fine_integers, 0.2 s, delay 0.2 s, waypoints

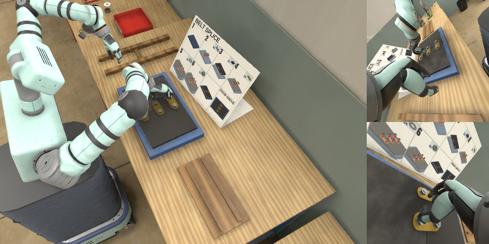R 549 17 912, 2 -1 -100, 92 -39 2, 15, tips 14 20 91, 14 59 91, 6 36 62. L 426 247 1000, 0 -1 -100, -43 90 -1, 17, tips 13 -19 104, 13 -60 105, 5 -37 62. Base. Camera 287 -716 1887, 25 50 -83, 90 -44 0
54896,1749,91213,26012,17224,182,1517,1372,1973,9053,1417,5885,9147,557,3615,6211,42635,24734,100008,-6917,30632,-121,1733,1297,-1857,10416,1258,-6049,10524,538,-3650,6208,0,0,0

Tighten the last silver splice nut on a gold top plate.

53286,1651,91213,23267,20786,209,1549,1374,1951,9054,1495,5953,9163,558,3629,6157,42650,24686,100016,-6837,30648,-73,1803,1332,-1812,10415,1244,-6124,10521,535,-3649,6156,-6,79,-3
